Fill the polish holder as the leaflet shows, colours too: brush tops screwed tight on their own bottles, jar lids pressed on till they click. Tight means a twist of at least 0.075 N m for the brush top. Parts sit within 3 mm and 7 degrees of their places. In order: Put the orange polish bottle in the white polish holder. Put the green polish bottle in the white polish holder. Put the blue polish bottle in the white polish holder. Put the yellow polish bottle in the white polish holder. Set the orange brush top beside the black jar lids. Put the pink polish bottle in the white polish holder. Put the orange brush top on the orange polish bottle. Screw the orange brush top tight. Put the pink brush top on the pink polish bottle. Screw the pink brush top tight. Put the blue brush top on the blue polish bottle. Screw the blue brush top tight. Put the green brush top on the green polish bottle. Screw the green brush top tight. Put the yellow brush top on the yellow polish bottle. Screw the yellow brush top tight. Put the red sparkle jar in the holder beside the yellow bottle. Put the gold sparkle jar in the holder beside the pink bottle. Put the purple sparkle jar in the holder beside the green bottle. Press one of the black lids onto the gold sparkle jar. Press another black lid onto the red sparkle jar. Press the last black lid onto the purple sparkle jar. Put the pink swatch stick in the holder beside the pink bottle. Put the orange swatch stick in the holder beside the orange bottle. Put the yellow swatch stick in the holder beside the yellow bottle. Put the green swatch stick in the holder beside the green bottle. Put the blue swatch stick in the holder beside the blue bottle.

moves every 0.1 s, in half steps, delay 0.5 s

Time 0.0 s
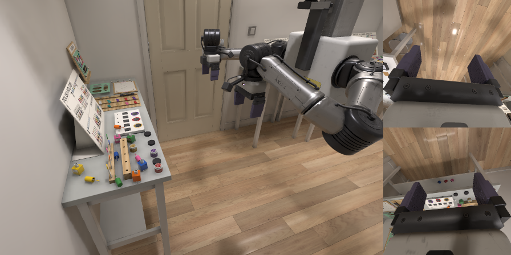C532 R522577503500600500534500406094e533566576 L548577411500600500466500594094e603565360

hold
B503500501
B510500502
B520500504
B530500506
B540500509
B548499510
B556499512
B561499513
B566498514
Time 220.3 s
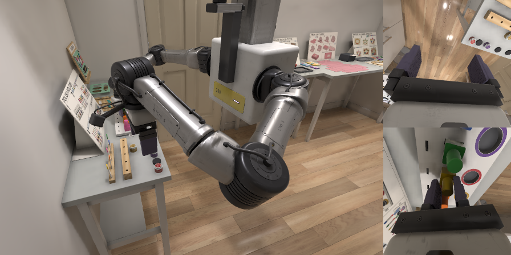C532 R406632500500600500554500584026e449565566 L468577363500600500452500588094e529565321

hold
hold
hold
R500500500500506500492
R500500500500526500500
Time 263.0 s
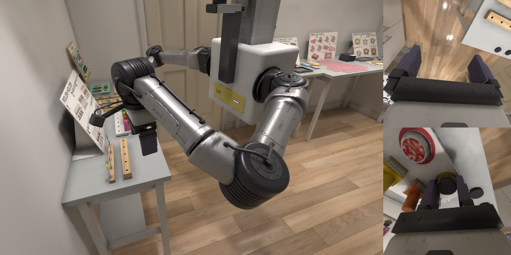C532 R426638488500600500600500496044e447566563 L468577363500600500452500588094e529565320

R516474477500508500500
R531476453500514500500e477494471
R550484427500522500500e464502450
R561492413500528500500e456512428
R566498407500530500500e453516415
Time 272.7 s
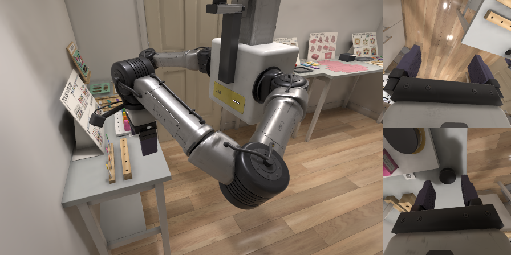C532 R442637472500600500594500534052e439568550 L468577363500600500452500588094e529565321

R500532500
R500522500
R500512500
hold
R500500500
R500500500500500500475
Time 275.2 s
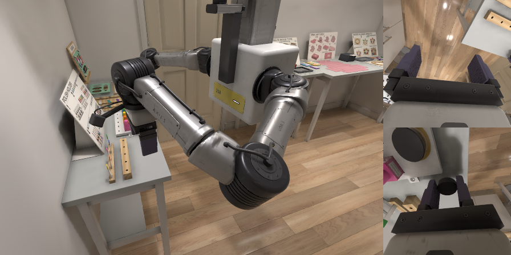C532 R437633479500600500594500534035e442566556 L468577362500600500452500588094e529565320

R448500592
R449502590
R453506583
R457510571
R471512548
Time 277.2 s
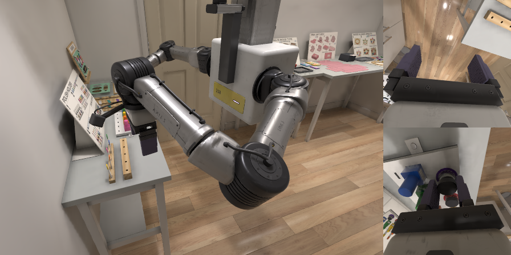C532 R414634522500600500594500534035e464561580 L468577363500600500452500588094e529565321

hold
hold
R500500500
hold
R500502500
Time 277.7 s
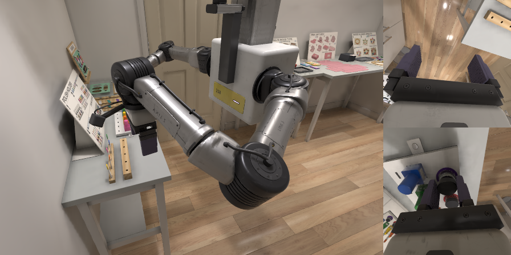C532 R414634522497600508594500534035e463562579 L468577362500600500452500588094e529565321

R500508500
R500510500
R500512500
R500512500
R502512501
R502512501
R500512500
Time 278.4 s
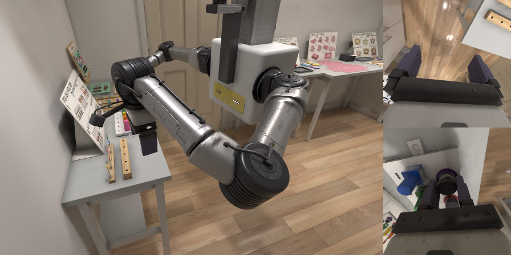C532 R414635522497600508594500534035e463562579 L468577363500600500452500588094e529565321

hold
R501508498
hold
hold
R500504500
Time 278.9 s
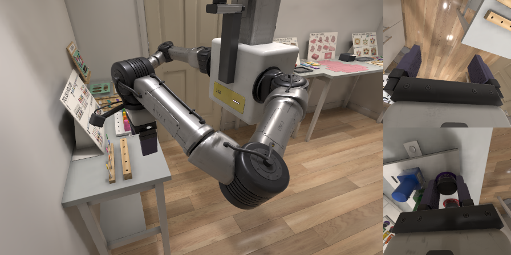C532 R414638522497600508594500534035e462562578 L468577363500600500452500588094e529565321

R500500500500500500514
R500500500500500500509
hold
hold
R501498498
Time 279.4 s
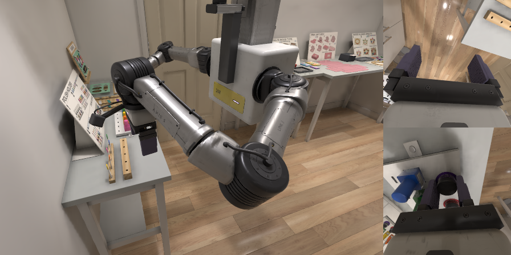C532 R414638522497600508594500534035e462563578 L468577363500600500452500588094e529565320

R501488498
R501472498
R501446493
R498426480500500500481
R500424453498500499500e480486486
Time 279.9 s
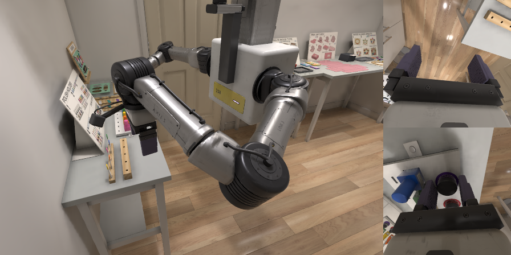C532 R414638522497600508594500534044e462563578 L468577363500600500452500588094e529565321

R498436426e460488467
R499460403498500499500e441492449
R501484395498500499500e435500437
R502496390498500499500e435500431
R500500389497500497500e437500425
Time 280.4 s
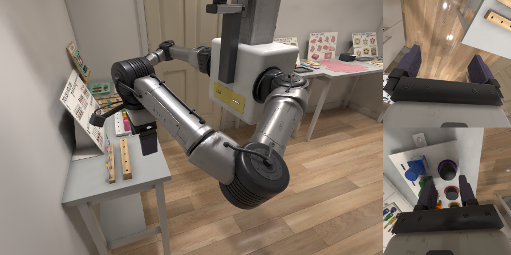C532 R414624517497600507594500534044e462560578 L468577363500600500452500588094e529565320

R500500389e439502417
R500500389497500500500e445500416
R502500390497500500500
R499500391496500499500
R500500389
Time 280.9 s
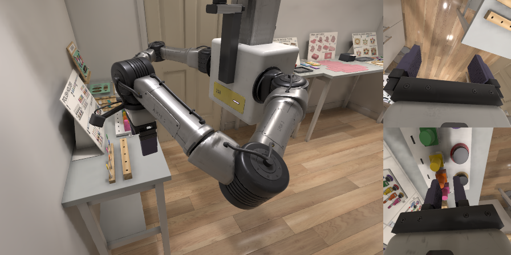C532 R413619487498600505594500534025e446559561 L468577363500600500452500588094e529565321

R500500389
R502500390497500500500
R502500390496500499500
R502500390e483498398
R501500392496500499500
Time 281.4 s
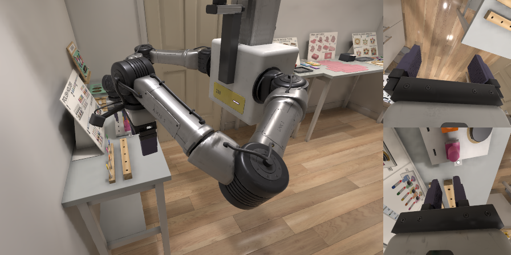C532 R413619461499600503594500534025e432560538 L468577363500600500452500588094e529565321

R498504398
R500510412
R501514436
R501514464
R500510487
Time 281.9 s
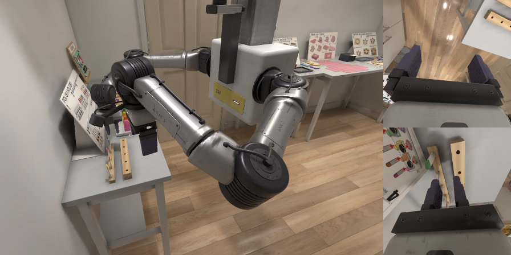C532 R413619429500600501594500534025e427561511 L468577362500600500452500588094e529565321

hold
hold
hold
hold
hold
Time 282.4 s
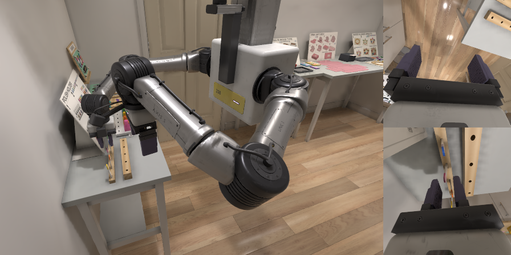C532 R413621417500600500594500534025e427564497 L468577363500600500452500588094e529565321

R499500502
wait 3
R500508500
R500518500
R500532500
R500538500498498499500
R500534500
R500522500500500500500
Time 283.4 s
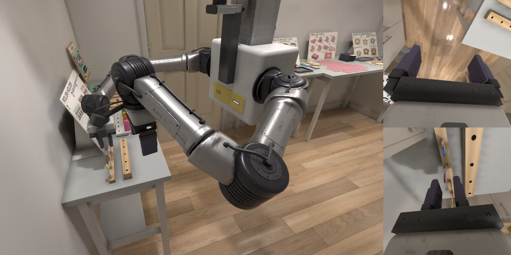C532 R413622417500600500594500534025e427564497 L468577363500600500452500588094e529565321

R500510500
hold
hold
R500500500500500500475
hold
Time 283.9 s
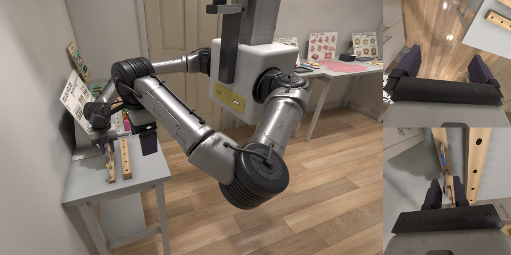C532 R413630417500600500594500535025e427569497 L468577363500600500452500588094e529565321

hold
hold
hold
hold
hold
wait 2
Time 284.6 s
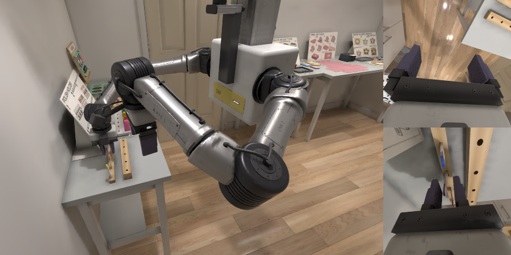C532 R413630417500600500594500535017e427569496 L468577363500600500452500588094e529565321

hold
R500488500
R499470502e497478503
R499442504e497466510
R497420510e496458517
R495412532e495452535
R490416556
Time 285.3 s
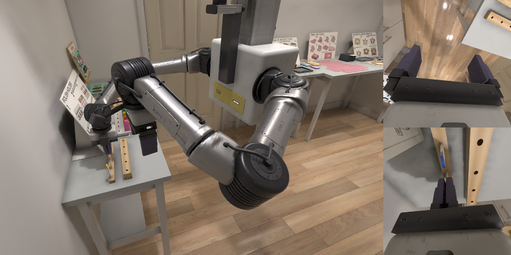C532 R413630417500600500594500535002e427569497 L468577363500600500452500588094e529565321

R487438582
R484466598
R481488608
R481496611
R481502611e523496601
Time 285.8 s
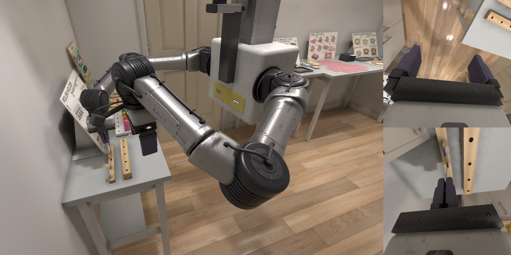C532 R412612422500600500594500535002e426558504 L468577362500600500452500588094e529565320

R481506608e526496594
R482520604e530506589
R485540594e530516577
R489562571
R493572543
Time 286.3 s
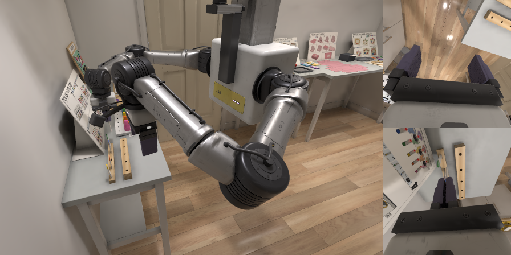C532 R408606449500600500594500535002e430556530 L468577363500600500452500588094e529565320

R496564520
R499542507
R499520502
hold
hold
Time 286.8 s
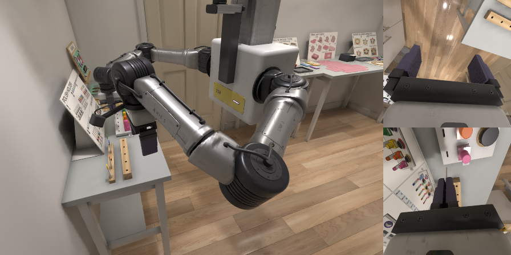C532 R404616472500600500594500535002e436560547 L468577363500600500452500588094e529565321

hold
hold
hold
hold
R501500498
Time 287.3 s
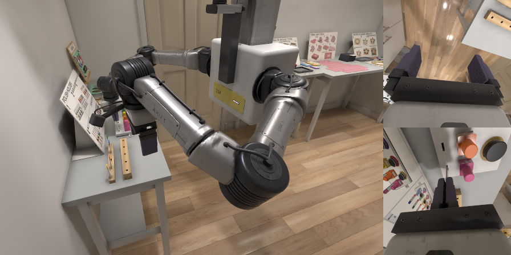C532 R404623474500600500594500535002e437563547 L468577363500600500452500588094e529565321

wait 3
R500502500
R498506499501500496500
R498510499
R498512499
R500512500
R500512500
R500512500
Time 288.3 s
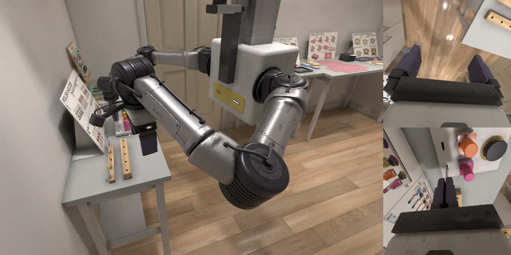C532 R404624473502600500594498535002e436563547 L468577363500600500452500588094e529565321

R500512500
R500512500
R498512499
R498508499
hold
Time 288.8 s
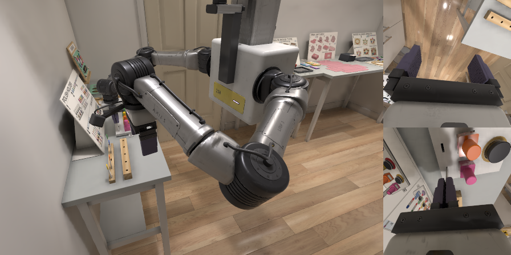C532 R404627473502600500594498534002e436564546 L468577363500600500452500588094e529565321

hold
hold
R500500500500500500516
hold
hold
hold
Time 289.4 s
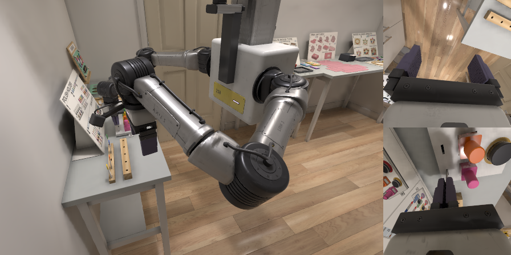C532 R404629473502600501594498535002e436565545 L468577363500600500452500588094e529565321

hold
hold
R500498500
R500488500
R500476497
R500462490
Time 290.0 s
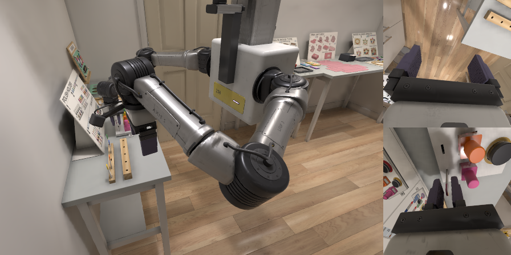C532 R404629473502600501594498535018e436565545 L468577363500600500452500588094e529565321

R505456475500500500508e491476485
R512464445
R516478417
R521490398
R524496395499500502500
R524498395
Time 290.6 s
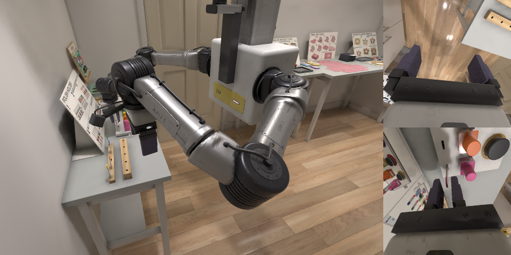C532 R404622471502600501594498535018e435562545 L468577363500600500452500588094e529565321

R521500396e482500408
R522500394e486496401
R522500394499500502500
R522502394
R521500396
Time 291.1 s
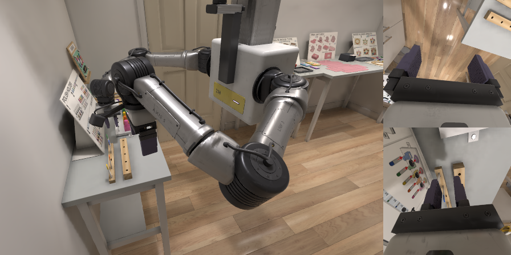C532 R410619444502600500594498534026e429562525 L468577363500600500452500588094e529565321

R520504403499500502500
R518508414
R514514442
R508516468
R502510488
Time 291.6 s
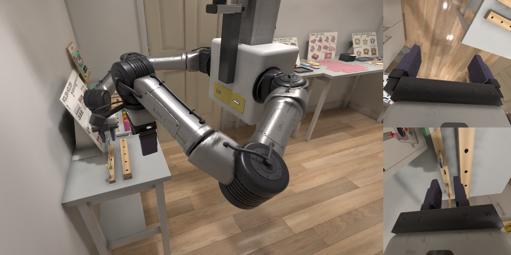C532 R415619416501600500594499534026e427563498 L468577363500600500452500588094e529565321

hold
hold
hold
R500508500
R500518500500502500500
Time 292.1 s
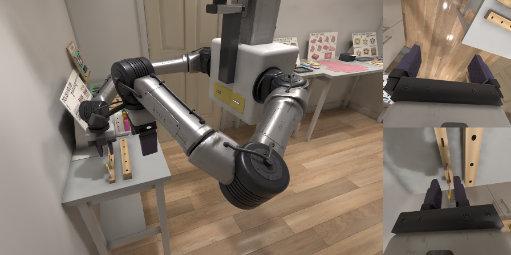C532 R417622405501600500594499534026e429565485 L468577363500600500452500588094e529565321

R500530500500504500500e501506498
R500538500500504500500e503512497
R499534502
R500524500500502500500
R500512500
hold
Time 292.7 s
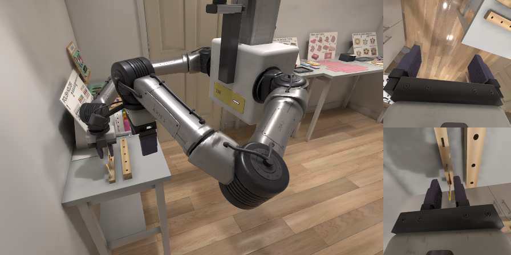C532 R417625404500600500594500533026e429567485 L468577363500600500452500588094e529565321

hold
R500498500500500500474
hold
hold
hold
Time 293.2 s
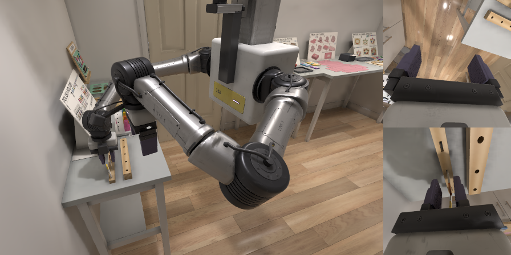C532 R417631405500600500595500532026e429569484 L468577363500600500452500588094e529565321

hold
hold
hold
hold
hold
hold
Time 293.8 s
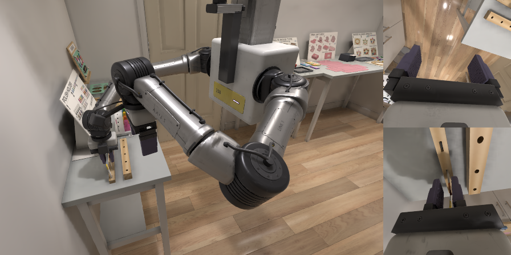C532 R417631405500600500595500532006e429569484 L468577363500600500452500588094e529565321

R499488502
R499472502
R499444502
R498420506
R495402519
R491402534e489444535
R487418557e490450556 Le500502500
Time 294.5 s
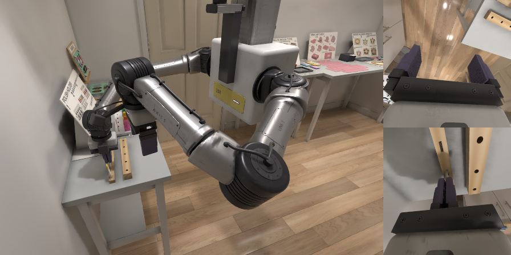C532 R417629405500600500595500532002e429568485 L468577363500600500452500588094e529565321

R482438579e492462576
R480466597503498500500
R478486606
R477498608
R474502608
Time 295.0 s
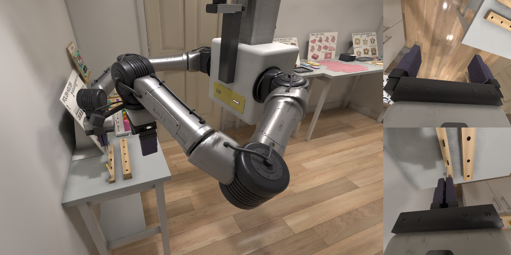C532 R416607410500600499595500532002e427556493 L468577362500600500452500588094e529565321

R475502609500498500500e514502599
R477500608e520498596
R475500606e525496593
R475504606
R477506608
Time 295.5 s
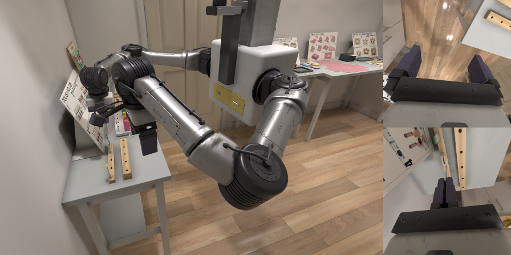C532 R411601436500600500595500533002e427554518 L468577362500600500452500588094e529566321

R478514603503498500500
R479540592
R483566574
R489582548
R494582526e507520511
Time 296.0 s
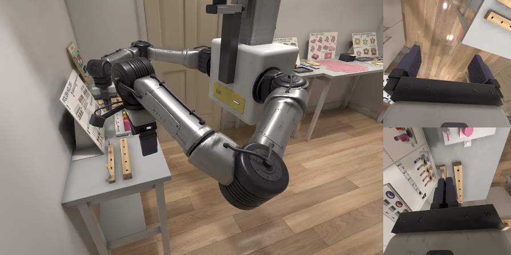C532 R404601467500600500594500533002e435555543 L468577363500600500452500588094e529566321

R497566510
R496542505
R499520502
hold
hold
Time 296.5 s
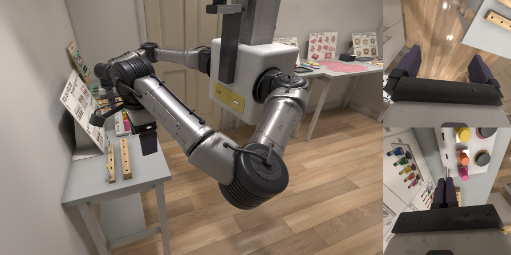C532 R400618484500600501594499534002e440560554 L468577363500600500452500588094e529565321

hold
R500504500500500497500
R500508500
R501512498500500497500
R501512498501500498500
